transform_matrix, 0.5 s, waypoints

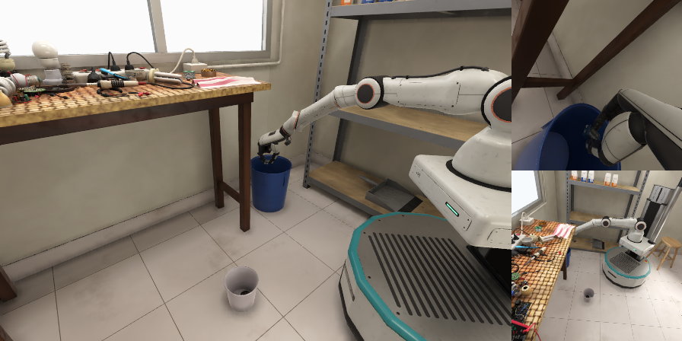R 633 -637 301, 1 -22 -98, 97 -23 6, 8, tips 22 45 176, 24 86 178, 9 64 89, -14 61 79, -31 60 72. Camera 579 592 899, 8 -88 -48, -99 -10 2
matrix: 0.238 0.971 0.013 0.633 0.948 -0.229 -0.219 -0.637 -0.209 0.065 -0.976 0.301; gripper: 0.008; thumb: 0.022 0.045 0.176; index: 0.024 0.086 0.178; middle: 0.009 0.064 0.089; ring: -0.014 0.061 0.079; little: -0.031 0.060 0.072

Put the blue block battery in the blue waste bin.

matrix: 0.238 0.971 0.014 0.632 0.949 -0.229 -0.219 -0.636 -0.209 0.065 -0.976 0.226; gripper: 0.000; thumb: 0.027 0.081 0.162; index: 0.028 0.050 0.162; ring: -0.015 0.061 0.079; little: -0.030 0.059 0.073
